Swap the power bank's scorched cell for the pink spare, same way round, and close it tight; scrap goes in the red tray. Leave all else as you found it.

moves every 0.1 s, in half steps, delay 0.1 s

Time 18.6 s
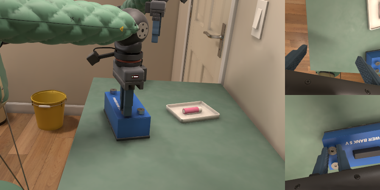C522 R495583432502600502464498593018e399513347 L513552521496600502489501401110e474551627

R496496502500500500514
R496496502500500500511
R496498502
R497498504500506500500
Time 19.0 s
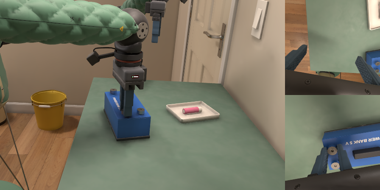C522 R495583432502600502464498593032e399513347 L513552521496600502489501401110e474551627

R499500503500524500500
R499498503500546500500
R498496501500576500500
R496496502500596500500e511484512
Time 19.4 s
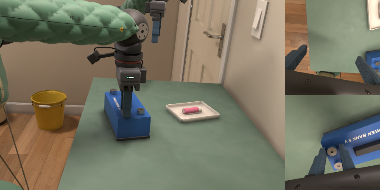C522 R495583431502600502489498599029e398511348 L513552521496600502489501401110e474551627

R496496502500604500500e512484514
R499496503500610500500e511478517
R499496503500610500500e510476520
R498494501500608500500e510476520
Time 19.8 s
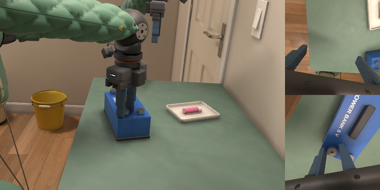C522 R496583430503600500563498577029e398506349 L513552521496600502489501401110e474551627

R496496502500606500500e510474520
R496496502498610501500e512472523
R499498503498610501500
R499496503500608500500
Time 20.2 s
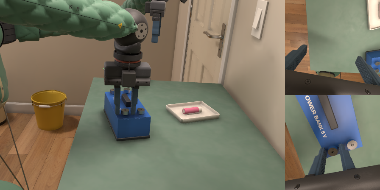C522 R495583428502600498600498508029e397500353 L513552521496600502489501401110e474551627

R497496504500608500500
R496496502500608500500
R498496501500608500500
R498496501500608500500
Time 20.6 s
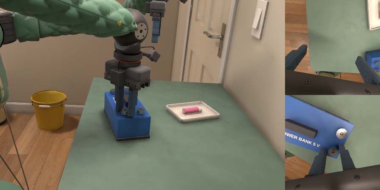C522 R493583428499600497574499432029e395491358 L513552521496600502489501401110e474551627

R497496504500606500500
R496496502500608500500e513464538
R498496501498608501500e514464542
R498496501500610500500e515460548
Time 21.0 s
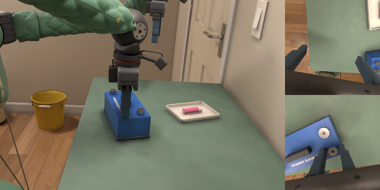C522 R491583428497600499502499400029e394482364 L513552521496600502489501401110e474551627

R499498503500610500500
R498496501500608500500
R498496501498606501500e516468546
R498496501498606501500e517490525
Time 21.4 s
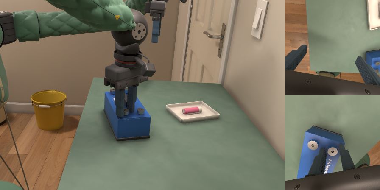C522 R491583430497600501429498430029e393471375 L513552521496600502489501401110e474551627

R498496501499610498500e518504509
R498498501499608498500e517508503
R498496501500608500500e519508502
R498498501500606500500e518512500
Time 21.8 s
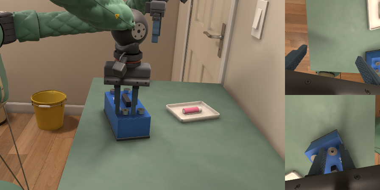C522 R492584432498600502400498503029e393469377 L513552521496600502489501401110e474551627

R499496503500586500500e517520489
R497496504500560500500e519530479
R498496501500532500500e517524485
R497498499500512500500e518514495
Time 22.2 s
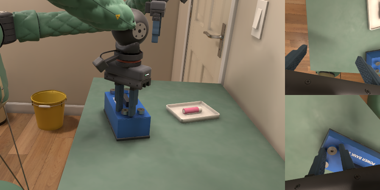C522 R493583432500600503418498557029e394471375 L513552522496600501489501401110e474551627

Re517508503
R497496504499500498480
hold
hold
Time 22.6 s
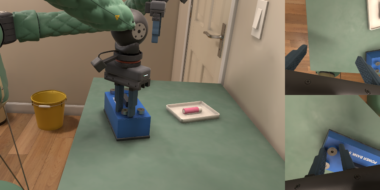C522 R493583432500600503419499559020e393472374 L513552521496600502489501401110e474551627

hold
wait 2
R498498501500476500500e521546467
R497498504500450500500e526586431
R498498501501424502500e524596427
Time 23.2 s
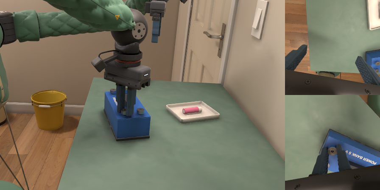C522 R493583432500600502415499553019e394474371 L513552522496600501489501401110e474551627

R498496501503404501500e522576451
R499496503502394499500e520560465
R499496503500392500500e521552474
R499496503500390500500
